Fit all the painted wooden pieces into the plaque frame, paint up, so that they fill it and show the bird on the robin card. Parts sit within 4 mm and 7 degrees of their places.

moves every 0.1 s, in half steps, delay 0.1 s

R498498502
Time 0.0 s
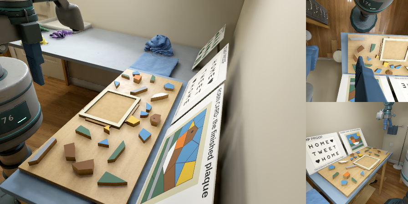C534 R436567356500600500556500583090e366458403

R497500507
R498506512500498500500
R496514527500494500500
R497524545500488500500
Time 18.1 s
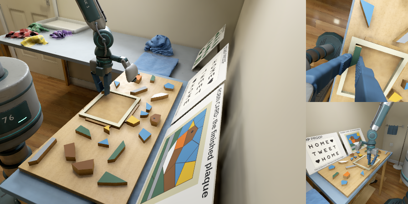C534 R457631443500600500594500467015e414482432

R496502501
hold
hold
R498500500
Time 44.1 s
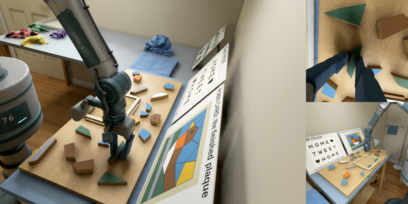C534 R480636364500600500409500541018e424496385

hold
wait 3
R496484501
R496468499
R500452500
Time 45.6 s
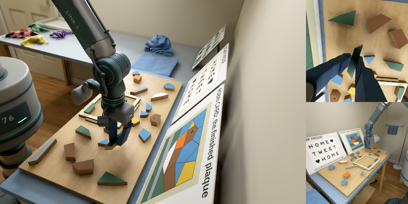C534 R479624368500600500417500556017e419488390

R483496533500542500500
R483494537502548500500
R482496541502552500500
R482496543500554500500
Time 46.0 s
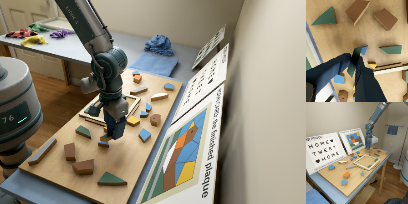C534 R475624376500600500441500581017e417486394

R480498543500554500500
R478500544502554500500
R480498541502556500500
R480498541500556500500
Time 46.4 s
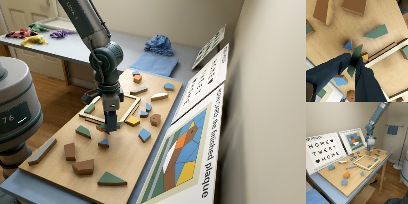C534 R472624385500600500478500598017e416483398

R480500543500556500500
R480500543502554500500
R482498541502554500500
R484498539500556500500
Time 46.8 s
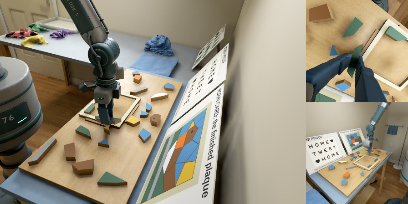C534 R468624394500600500518500598017e415481403

R484498541500556500500
R484498543500556500500
R482498543502554500500
R480496543502554498500
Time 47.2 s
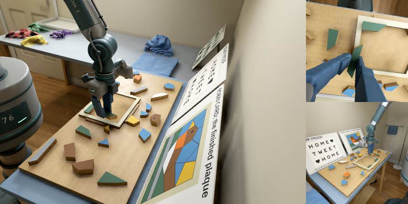C534 R465625403500600500556500583017e414480408

R478494544500556498500
R478494544500556500500
R480496543502556500500
R480498543502556500500
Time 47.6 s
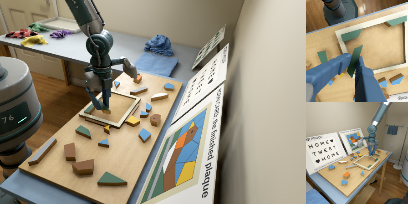C534 R462624412500600500584500554017e412478413

R483500545500554500500
R483498545500554500500
R482496541500554500500
R481494537502552500500
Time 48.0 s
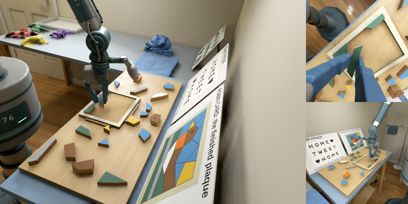C534 R458624421500600500599500516017e410477418

R481496537502548500500
R485498533500542500500
R488498530500536500500
R491498524500530500500
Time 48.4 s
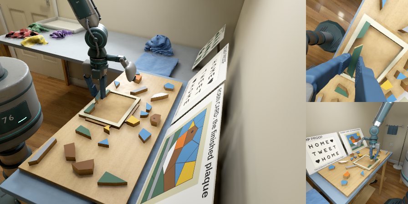C534 R456624429500600500599500484017e409476422

R492500517500524500500
R494506511500518502500
R493510507502512500500
R494514503
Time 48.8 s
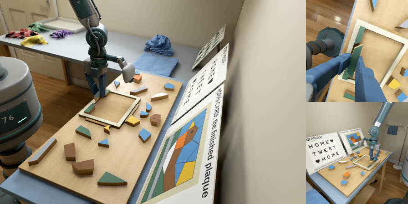C534 R455626431500600500596500470017e410477424

R496516501500502500500
R498514500
R498508500
hold
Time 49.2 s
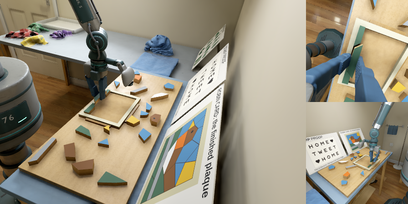C534 R455629432499600500595501469017e412479425

hold
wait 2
R498500500
R498504498
R498506498500502498500
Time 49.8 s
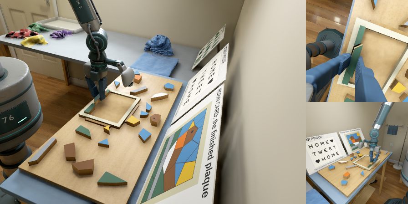C534 R454629432500600500595500470017e413480425

R498508500
R498510502
R498512500
R498510498
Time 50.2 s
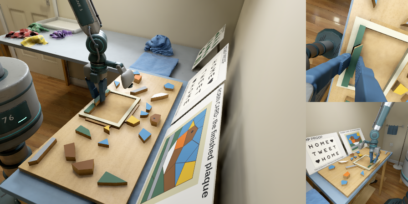C534 R455632432500600500595500469017e415481425

R498506498
R496502499
R496500501
R496500501
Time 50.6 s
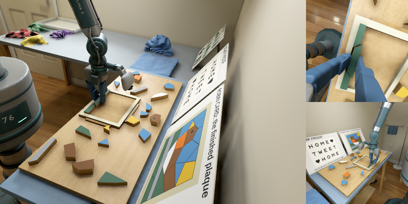C534 R455633432500600500595500469017e416482425

R496500501
R496500501
hold
R496498501
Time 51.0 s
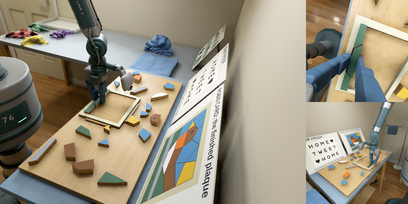C534 R454634432500600500595500469017e416482426

hold
R496496499
R496496499
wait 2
R496498499
hold
R496498499
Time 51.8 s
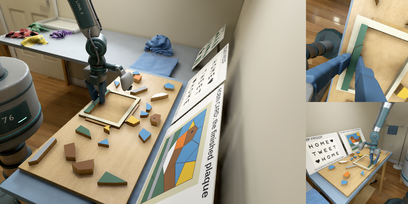C534 R454634432500600500595500469017e416482426

hold
hold
R498498498500498500508
hold
R498498500500500500500
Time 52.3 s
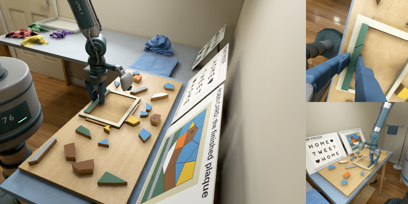C534 R454634432500600500595500470025e416482425

hold
hold
hold
R498494498
R498490498
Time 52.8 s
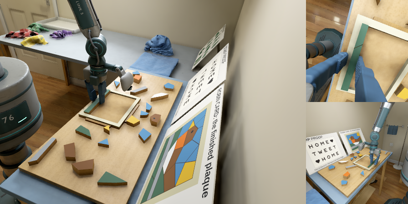C534 R454634432500600500595500469025e416482426

R498482498
R498474500
R498470500
R496472501
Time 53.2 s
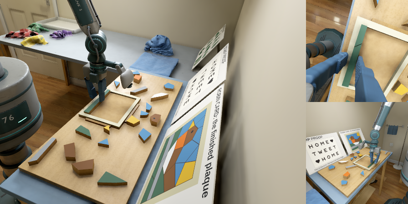C534 R454629432500600500595500469025e412479425

R498478500
R498486500
hold
R498496498
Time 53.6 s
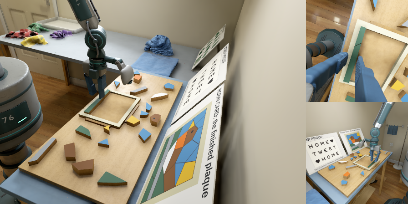C534 R454627432500600500595500469025e410478425

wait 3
R503488504500502500500
R514480510500506500506
R536476523500514500500
R556480534500522500500
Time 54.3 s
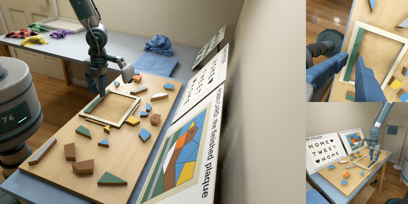C534 R456624433500600500594500466025e410477425

R571486542500528500500
R578492547500530500500
R580494551500530500500
R581496553502530498500
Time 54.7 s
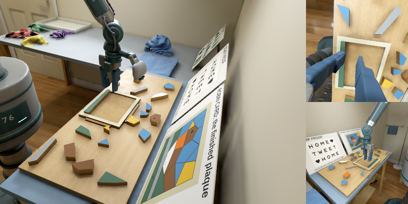C534 R472622442499600500585501448031e416483430

R581500553502530498500
R578504551500530498500
R572510548500528498500
R561514539500524498500
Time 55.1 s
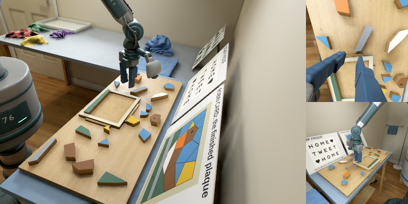C534 R489623453499600499572500430031e424493436

R542520526502518498500
R522520515502510498500
R507516505
R500510502
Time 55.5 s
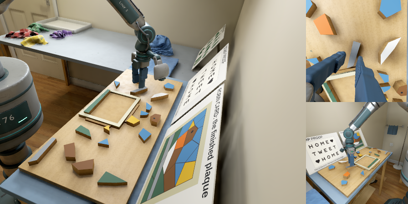C534 R497627458499600500563500423031e429500438

hold
R498500500
hold
hold
hold
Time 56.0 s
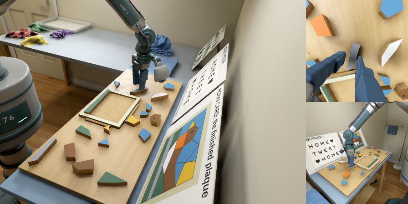C534 R497629459500600500564500423031e429500438

R498500498
R496502499
R496506499500502500500
R496508501
R496508501
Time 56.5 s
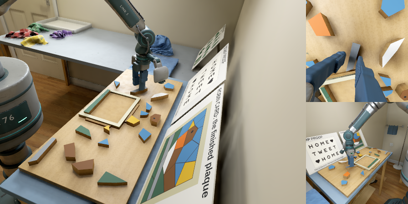C534 R497631458500600500563500422031e430501438

R496508501
R496510501
R496510501
R498510500
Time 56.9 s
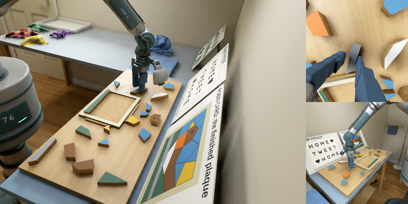C534 R497633459500600500563500422031e431503439

R498508500
R498506498
R498502498
R498500498
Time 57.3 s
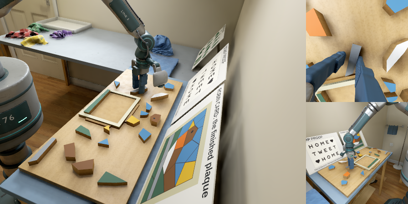C534 R497635459500600500563500422031e431504439

hold
R498498498500500500487
hold
hold
hold
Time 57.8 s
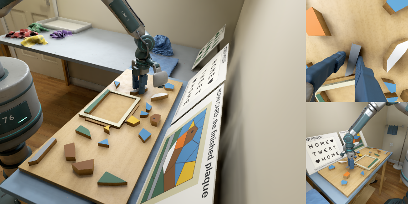C534 R497635458500600500563500422022e432504439

hold
hold
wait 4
R498490500
R498482498
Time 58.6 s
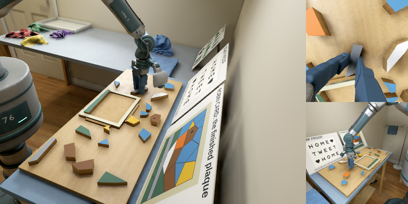C534 R497635458500600500563500422020e431504439

R498470498
R496462499
R490460498500496500500
R479464493500490500500
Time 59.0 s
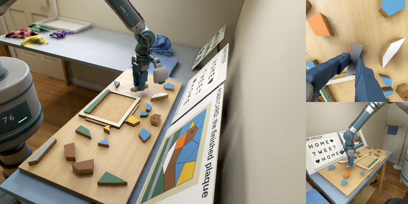C534 R497628458500600500564500423020e429500438

R459470482500482500500
R439476471500474500500
R427484460500468500500
R423492457500466500500
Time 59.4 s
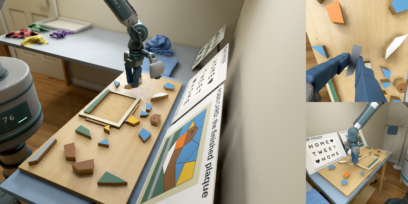C534 R486624453500600500576500435020e422490435

R422500455500464502500
R422504455500464502500
R425508459500466500500
R432510464498470500500
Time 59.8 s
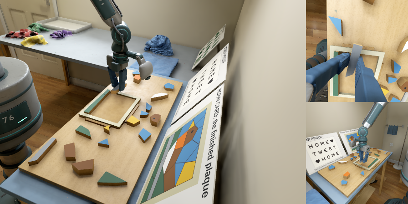C534 R470625444500600501590500457020e416483430

R452512475498478500500
R472512486500488502500
R485508494500496502500
R491504497
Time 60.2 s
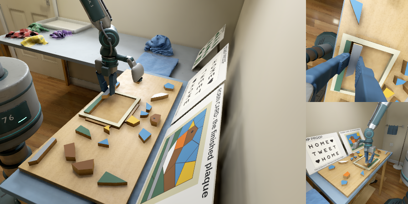C534 R463628440500600500594500467020e415482429

hold
R496500501
hold
R498498500
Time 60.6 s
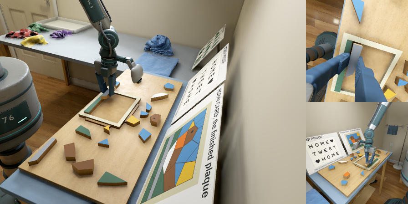C534 R463629440499600500594500467020e415482429

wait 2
R496498501500498498500
R496500501
R496502503
R496506503
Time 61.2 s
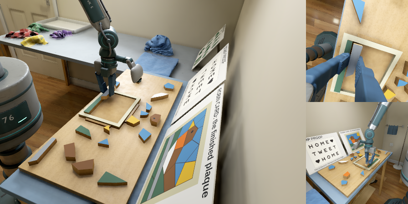C534 R463629440500600500595500468020e415482430

R496506501
R496508499
R498506498
hold
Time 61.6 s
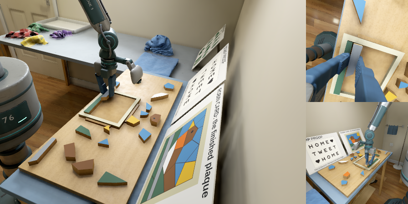C534 R463631441500600500595500468020e417484430

R498500500
R496500501
hold
R496498503
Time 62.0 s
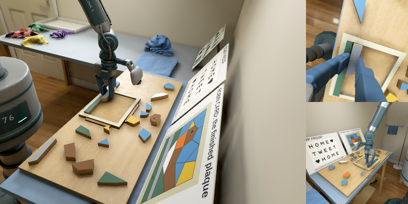C534 R463632441500600500595500468020e417484430

hold
R496498503
R496498501
hold
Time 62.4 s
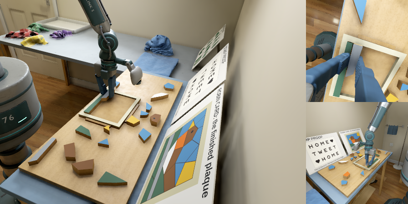C534 R462632441500600500595500468020e417484431

R496498499
hold
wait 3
R498498498500502500500
hold
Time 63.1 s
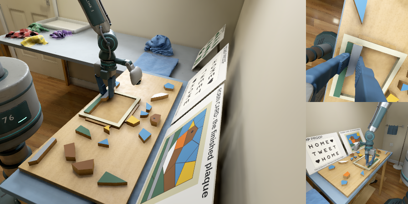C534 R462632441500600500595500468020e417484431

R498498498
hold
hold
hold
R498498498
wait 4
R496496499500500498505
hold
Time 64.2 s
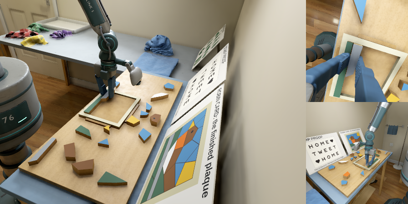C534 R462632441500600500594500467020e417484430

R498498500500500500500
R500498500
hold
hold
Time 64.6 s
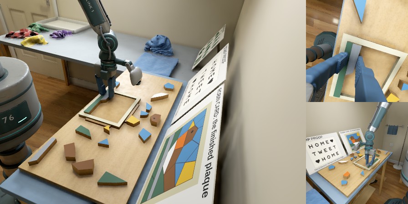C534 R462632441500600500594500467025e417484430

R498494500
R500492500
R500486498
R498480498
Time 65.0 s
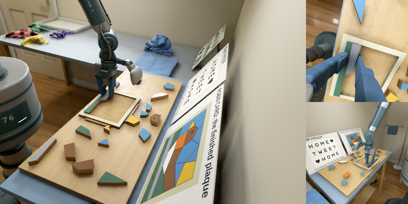C534 R463631441500600500594500467025e416484430

R498474498
R498476498
R498480498
R496488501
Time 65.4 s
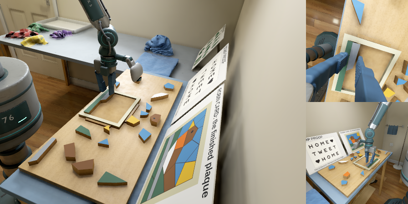C534 R463627441500600500594500467025e414481429

R496492501
hold
hold
hold
R498488500
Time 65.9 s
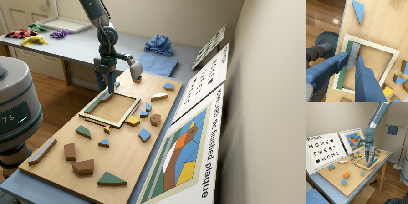C534 R463626441500600500594500467025e413480429

R498480498500498500500
R495478495500494500500
R493484491500492500500
R490492487500488500500
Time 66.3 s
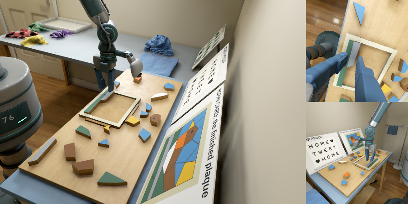C534 R462623440500600500595500470025e411479429

R487496484500482500500
R485498478500474500500
R482498472500468500500
R477496467500462500500
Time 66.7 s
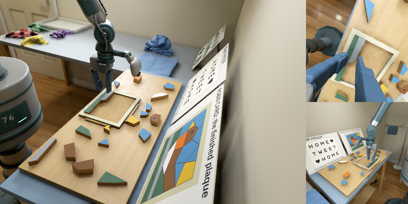C534 R459623435500600500599500488025e410477426

R477496465500458500500
R474496459500452500500
R475496453500448500500
R472496450500446500500
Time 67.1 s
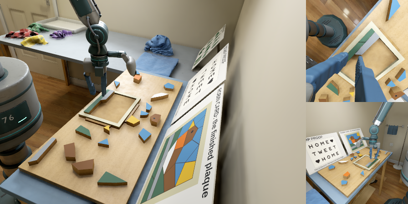C534 R455622428500600500598500517025e408476423

R472498450500446500500
R470500452498446500500
R470500452498444500500
R470498452500444500500
